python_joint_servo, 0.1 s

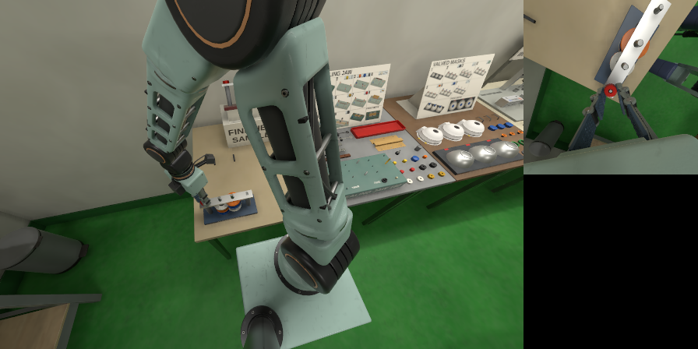R joints -30 21 16 125 -10 36 -81, 303 264 133, -1 -1 -100, -72 -70 1, 26. Torso joints 380. Base. Camera -11 119 704, 54 -13 -83, -23 -97 0
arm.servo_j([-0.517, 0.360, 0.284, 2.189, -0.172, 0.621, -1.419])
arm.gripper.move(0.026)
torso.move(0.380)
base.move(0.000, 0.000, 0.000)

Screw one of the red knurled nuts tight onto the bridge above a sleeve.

arm.servo_j([-0.637, 0.350, 0.154, 2.189, -0.101, 0.613, -1.025])
arm.gripper.move(0.016)
